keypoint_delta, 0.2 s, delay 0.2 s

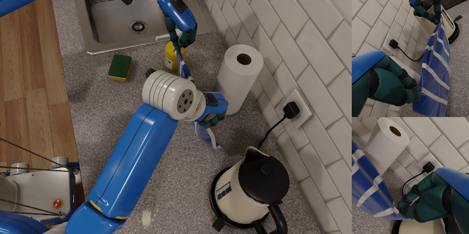R 109 594 310, 1 100 0, 93 -1 38, 0, tips 15 43 125, 26 49 125, 2 50 126. L 46 568 527, 1 100 0, -85 1 52, 0, tips 14 -40 125, 21 -50 126, 7 -50 126. Base. Camera 829, 6 88 47, 100 -7 0

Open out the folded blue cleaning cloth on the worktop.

R431565479494501499502501502t503525489i493485493m502492496 L423574482496499503500500494t504472488i498518492m499510495 B500500500
